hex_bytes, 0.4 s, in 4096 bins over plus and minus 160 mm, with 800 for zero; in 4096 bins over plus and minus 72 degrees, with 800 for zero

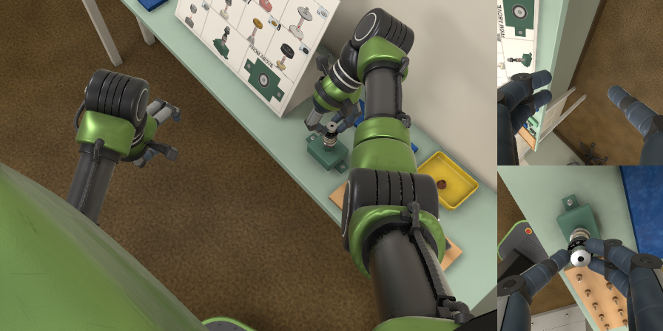R 115 867 514, 1 100 0, 92 -1 39, 16, tips 0 -19 146, 12 14 146, -12 15 146. L -214 822 482, 20 82 53, -48 56 -68, 60, tips 0 39 146, 12 -38 146, -12 -38 146. Base. Camera 1867, -5 89 44, 100 6 0

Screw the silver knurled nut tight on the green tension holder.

80980A7FF803800D1EFFF8008D07A78007767CA80078B7CC8048027FB80080080085B800800800800800800800800800800800800
